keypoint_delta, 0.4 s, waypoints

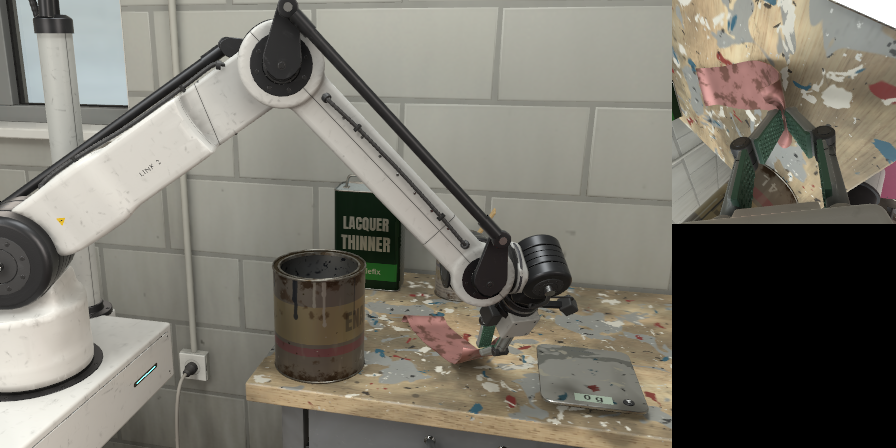R 270 534 1070, -16 81 56, 22 59 -78, 3. Base. Camera 1501, 0 27 96, 100 0 0

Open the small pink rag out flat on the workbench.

R514546449496485515498493510 B500500500
